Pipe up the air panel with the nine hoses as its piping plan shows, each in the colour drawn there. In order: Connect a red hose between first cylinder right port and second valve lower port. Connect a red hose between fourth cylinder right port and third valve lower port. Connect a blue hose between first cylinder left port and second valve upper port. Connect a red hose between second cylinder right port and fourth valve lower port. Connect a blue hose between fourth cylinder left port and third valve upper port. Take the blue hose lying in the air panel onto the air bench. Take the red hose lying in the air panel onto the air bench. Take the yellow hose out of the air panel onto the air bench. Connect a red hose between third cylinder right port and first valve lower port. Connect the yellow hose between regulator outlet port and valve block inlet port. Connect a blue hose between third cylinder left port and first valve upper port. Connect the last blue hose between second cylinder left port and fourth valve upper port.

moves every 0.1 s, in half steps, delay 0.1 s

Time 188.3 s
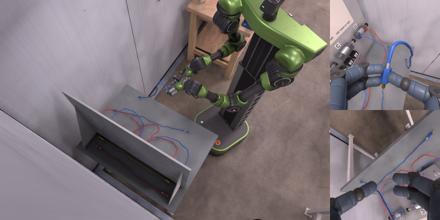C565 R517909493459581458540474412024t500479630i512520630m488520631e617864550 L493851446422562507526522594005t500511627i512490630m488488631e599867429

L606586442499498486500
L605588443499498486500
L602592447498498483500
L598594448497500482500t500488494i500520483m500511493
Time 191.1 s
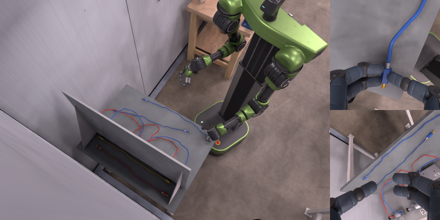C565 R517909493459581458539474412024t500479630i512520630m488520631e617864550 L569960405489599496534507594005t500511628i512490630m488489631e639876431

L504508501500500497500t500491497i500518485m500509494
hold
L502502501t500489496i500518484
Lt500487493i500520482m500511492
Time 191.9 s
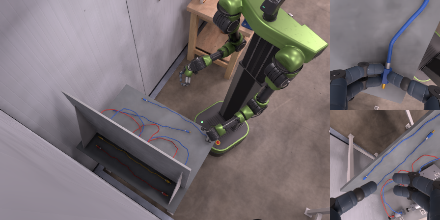C565 R517909493459581458539474412024t500479630i512520630m488520631e617864550 L569961405491600496535507594005t500512628i512490630m488488630e639876431

Lt500503501i500498500m500498500
L503502500t500504501i500496500m500496500
Lt500505500i500495499m500495500
Lt500508501i500491500m500492500
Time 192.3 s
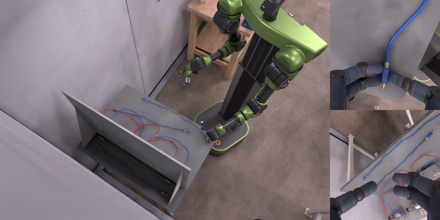C565 R517909493459581458539474412024t500479630i512520630m488520631e617864550 L569961405491600496535507594010t500514628i512488631m488486630e639876431

Lt500507501i500493500m500495500
Lt500503501i500496500
Li500499500
hold
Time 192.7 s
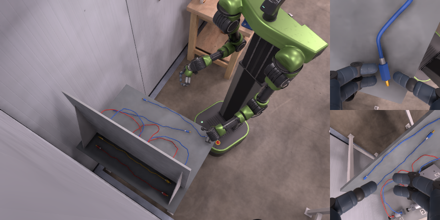C565 R517909493459581458539474412024t500479630i512520630m488520631e617864550 L569962405491600496535507594024t500522629i512480630m488480630e639876431

hold
hold
L500494500
L500488500
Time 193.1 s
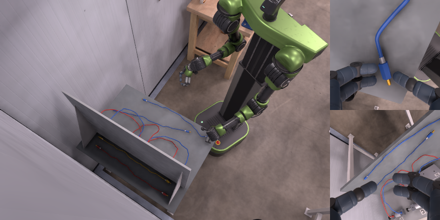C565 R517909493459581458539474412024t500479630i512520630m488520631e617864550 L569962405491600496535507594024t500521629i512480630m488480631e639876431

L502474501
L503462503
L505454509495506503500
L512452517488512506500
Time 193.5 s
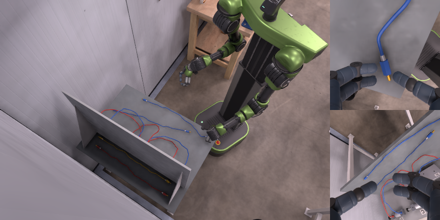C565 R517909493459581458539474412024t500479630i512520630m488520631e617864550 L569956405491599496535507593024t500521629i512480630m488480631e640876432

L517444529482522509500
L522436536477528512500
L523430542473534514500
L522426543473534514500
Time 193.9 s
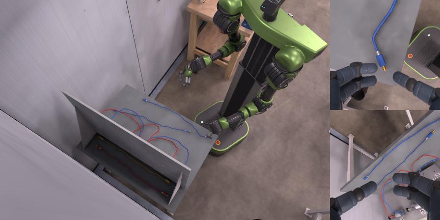C565 R517909493459581458539474412024t500479630i512520630m488520631e617864550 L572947410484598486547520586024t500521629i512480630m488480631e651875436

L520424545473534514500
L519424544473534514500
L516424544473536514500
L513426544472536516500
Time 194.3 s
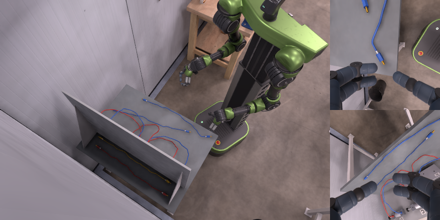C565 R517909493459581458540474412024t500479630i512520630m488520631e617864550 L574936416474594477558534574024t500521629i512480630m488480631e660874437

L512424546472536516500
L510426544473534514500
L507430542474532513500
L505438538477528512500
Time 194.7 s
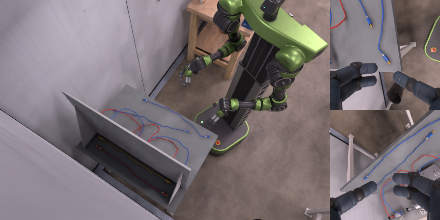C565 R517909493459581458540474412024t500479630i512520630m488520631e617864550 L576923424460586468568551552024t500521629i512480630m488480631e672871432

L505450529481524511500
L502462523487518507500
L501476514
hold
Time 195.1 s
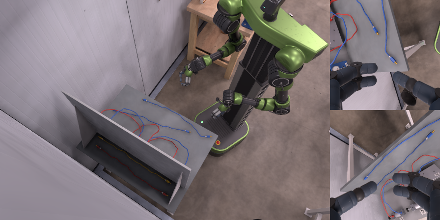C565 R517909493459581458540474412024t500479630i512520630m488520631e617864550 L576916428452581466571558540024t500521629i512480630m488480631e675869426

L500494503499502502500
hold
L500500500
hold
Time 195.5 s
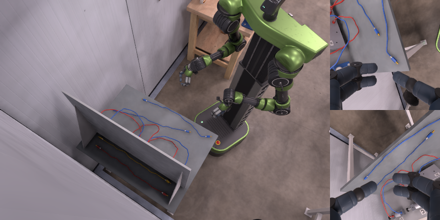C565 R517909493459581458540474412024t500479630i512520630m488520631e617864550 L576915428452581466571559539024t500521629i512480630m488480631e675869426

hold
B499506497
B498517490
B496530483
B495541478
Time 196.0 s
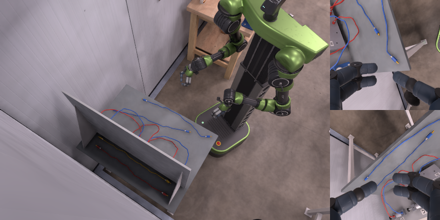C565 R520909493458581459537474411024t500479630i512520630m488520631e623864546 L578915426451581467572559536024t500521629i512480630m488480631e678869420

B495550474
B494557470
B494560467
B494560467
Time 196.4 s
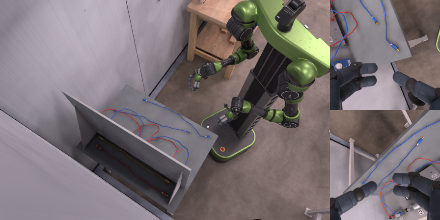C565 R537908482454581463529474408024t500479630i512520630m488520631e643864528 L588915410448581472575559531024t500521629i512480630m488480631e686869397

B494557468
B494553471
B495546475
B496536480
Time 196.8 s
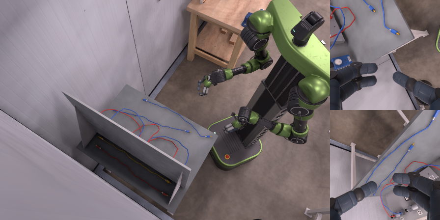C565 R550908472452581467522475406024t500479630i512520630m488520631e657864512 L595915397446581476577559525024t500521629i512480630m488480631e691869379

B497524486
B499512493
B500507496
B502511492
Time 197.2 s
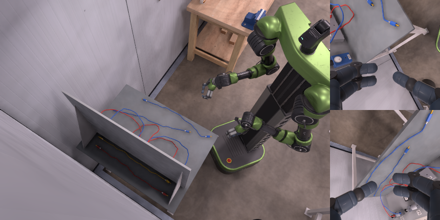C565 R555908468450581469519475405024t500479630i512520630m488520631e665864501 L598915391445581478578559522024t500521629i512480630m488480631e693869367

B505522485
B507534477
B509544471
B511551466
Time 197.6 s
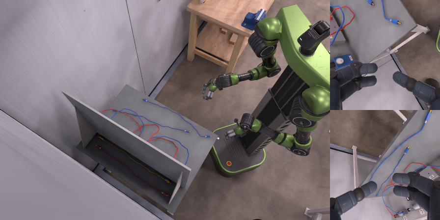C565 R558909463449581471512474404024t500479630i512520630m488520631e671864488 L596915383444580481579559516024t500521629i512480630m488480631e691869352

B513557462
B514560458
B514561457
B514560458
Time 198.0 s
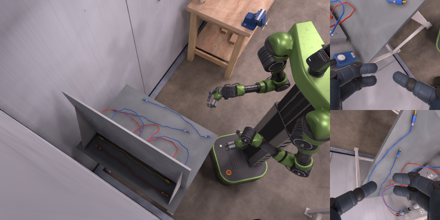C565 R564908449446581477502474403024t500479630i512520630m488520631e678864467 L593915366442580487580559508024t500521629i512480630m488480631e685869330

B513558460
B512554463
B510547468
B508539473
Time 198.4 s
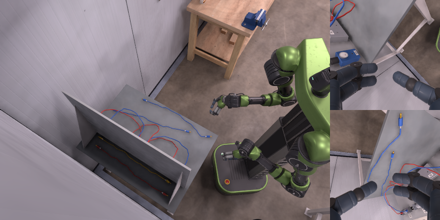C565 R569908436444581484491475404024t500479630i512520630m488520631e684864439 L588915350441581494581559499024t500521629i512480630m488480631e674869302

B506529480
B504519487
B502508494
B504507492
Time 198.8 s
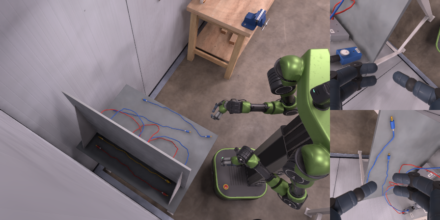C565 R570908429443581487486475404024t500479630i512520630m488520631e685864424 L584915342441581498581559495024t500521629i512480630m488480631e667869288

B511515482
B519527468
B526537457
B532545449
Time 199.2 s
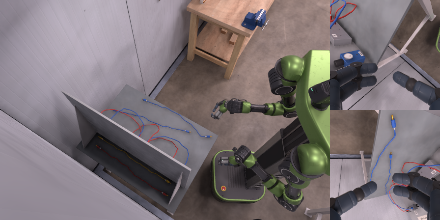C565 R570909430442581490479473406024t500479630i512520630m488520631e684864417 L579915342440580501580559489024t500521629i512480630m488480631e659869282

B536550443
B537551441
B536549442
B532544447
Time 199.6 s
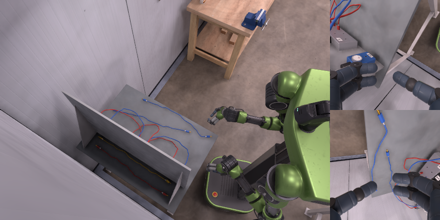C565 R564908420441581501464475410024t500479630i512520630m488520631e677864392 L558915332442581512577559476024t500521629i512480630m488480631e630869263

B527537455
B521528466
B513518479
B505508491
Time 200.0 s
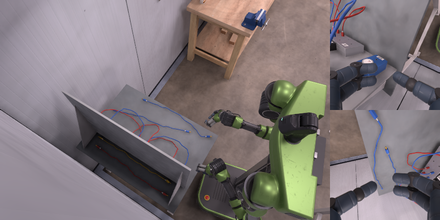C565 R560909418442581508453475415024t500479630i512520630m488520631e668864373 L543916331444581518574559467024t500521629i512480630m488480631e603869252

hold
hold
hold
hold
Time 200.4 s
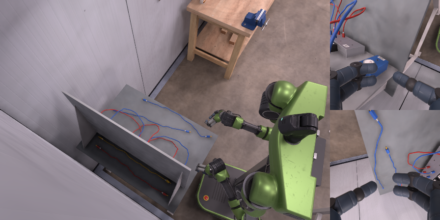C565 R562909418442581508452474416024t500479630i512520630m488520631e667864371 L544915332444580519573559466024t500521629i512480630m488480631e600869251

hold
hold
hold
hold
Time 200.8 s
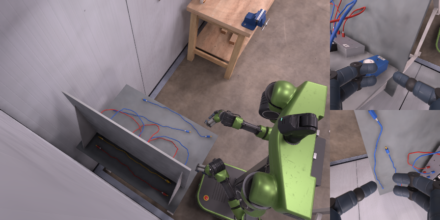C565 R561909418442581508452474416024t500479630i512520630m488520631e667864371 L543915331444581519573559466024t500521629i512480630m488480631e600869251

hold
L495498474498490501500
L486496446494480500500
L476494409492468500500
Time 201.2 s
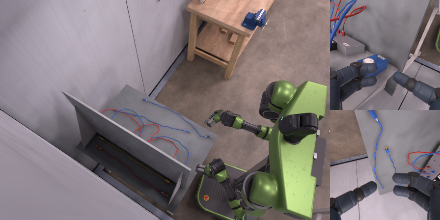C565 R561909418442581508452474416024t500479630i512520630m488520631e667864371 L543915330443581517574559467024t500521629i512480630m488480631e601869250

L475492387490458501500
L477490378488452501500
L480490377488450503500
L481486385489450505500
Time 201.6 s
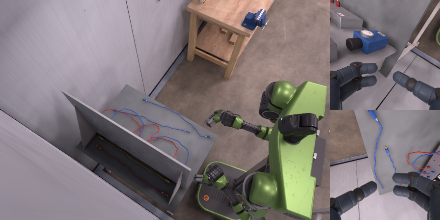C565 R561909418442581508452474416024t500479630i512520630m488520631e667864371 L539914312442581500580557481024t500521629i512480630m488480631e610866249

L476482393489450507500
L472476402492448508500
L470472409492448510500
L469472413493448512500
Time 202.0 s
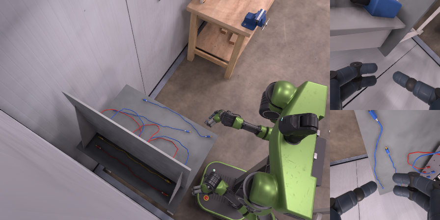C565 R561909418442581508452474416024t500479630i512520630m488520631e667864371 L535911295442579480580559501024t500521629i512480630m488480631e621864253

L468472417495450514500
L467470420496450516500
L465470422498450515500
L459468430500450516500
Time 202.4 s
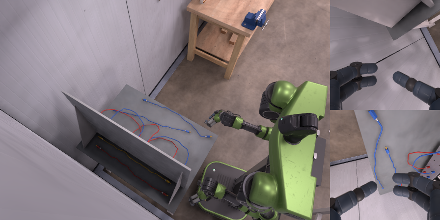C565 R561909418442581508452474416024t500479630i512520630m488520631e667864371 L530906281445574462573565521024t500521629i512480630m488480631e626864262

L448464437503450518500
L435460447507452521500
L421458457512456524500
L405458469517460527500
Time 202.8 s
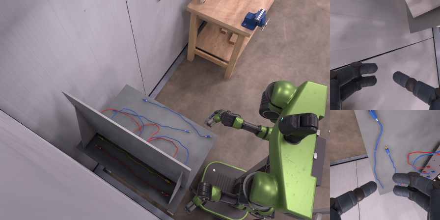C565 R561909418442581508452474416024t500479630i512520630m488520631e667864371 L520900270450570449555571543024t500521629i512480630m488480631e620869275

L390458481522466529500
L376462501526474528500
L367468520529484525500
L364476542532490521500
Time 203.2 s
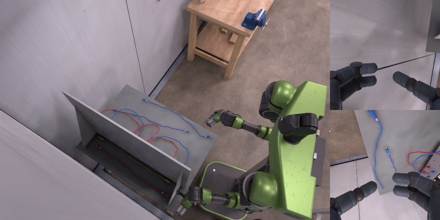C565 R561909418442581508452474416024t500479630i512520630m488520631e667864371 L504894268449569449538572559024t500521629i512480630m488480631e609873280

L366488556533496516500
L377512567533500506500
L391542574533504493500
L415576572532504481500
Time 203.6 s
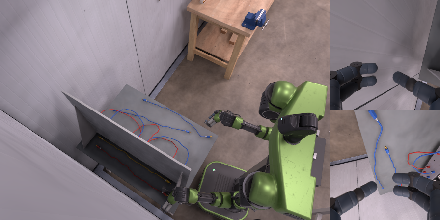C565 R561909418442581508452474416024t500479630i512520630m488520631e667864371 L483894277445573460531563571024t500521629i512480630m488480631e589876282

L440604563530504472500
L466626552528504466500
L486638543527502462500
L503642536527500462500
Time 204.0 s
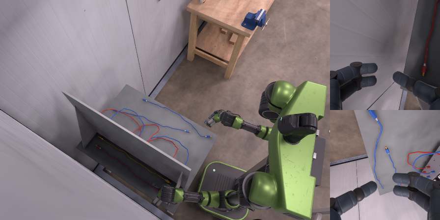C565 R561909418442581508452474416024t500479630i512520630m488520631e667864371 L473911288457586473540545580024t500521629i512480630m488480631e575876283

L517642533527498460500
L526636530525496462500
L534628528523496463500
L538614527522494467500
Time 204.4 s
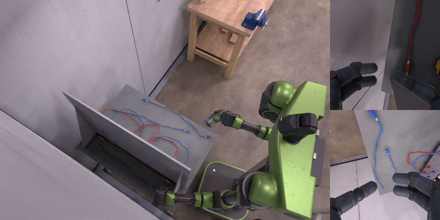C565 R561909418442581508452474416024t500479630i512520630m488520631e667864371 L475934293477596486547524585024t500521629i512480630m488480631e567875283

L538600525521494470500
L535582522518492475500
L532564519515494479500
L524546514511494485500
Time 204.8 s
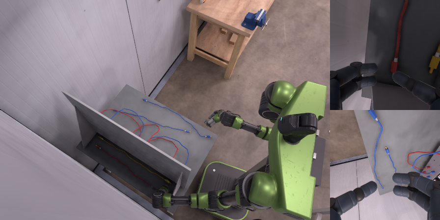C565 R561909418442581508452474416024t500479630i512520630m488520631e667864371 L482951298495600497546505589024t500521629i512480630m488480631e560873283

L519532510508496490500
L512518505
hold
hold
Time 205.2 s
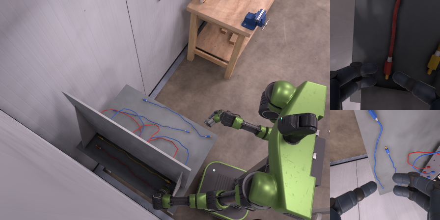C565 R561909418442581508452474416024t500479630i512520630m488520631e667864371 L484955299499600500544500590024t500521629i512480630m488480631e559873282

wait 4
L503500503
hold
hold
hold
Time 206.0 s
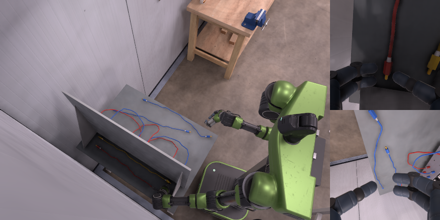C565 R561909418442581508452474416024t500479630i512520630m488520631e667864371 L484956299499600500544500590024t500521629i512480630m488480631e559873283

hold
L502504501501494498500
L503510503503488497500
L503514505505484497500
L504518507505482497500
